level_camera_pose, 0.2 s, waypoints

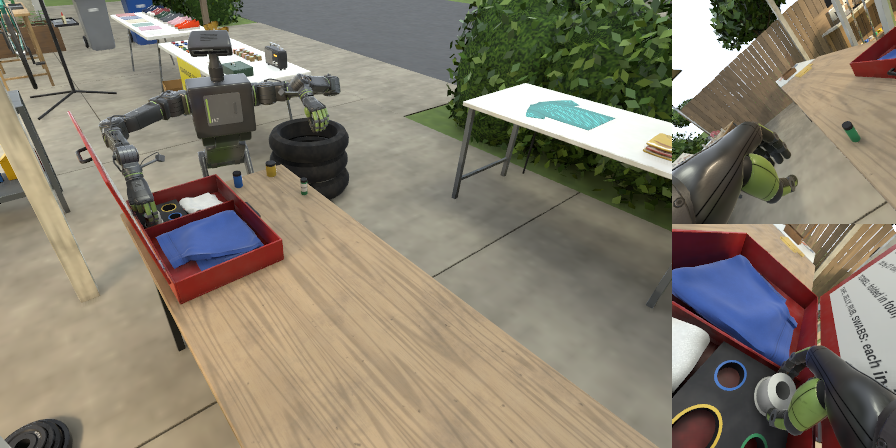R -654 825 1205, -1 100 -1, 52 0 -86, 45, tips 16 15 124, 24 75 125, 6 74 125, -10 43 56, -22 42 51. L -84 685 1662, 17 94 -29, -49 34 80, 24, tips 15 -27 125, 21 -66 125, 4 -66 125, -12 -67 122, -28 -68 110. Base. Camera 890, 0 58 81, 100 0 0
R337706551499600499552500414045t500500500i500500500m500500500r500500500l500500500 L479671665517594471451534580024t500500500i500500500m500500500r500500500l500500500 B500500500

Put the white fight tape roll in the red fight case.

R337708551499600499552500414030t501519497i499490498m501491498l501499501 Li500500499
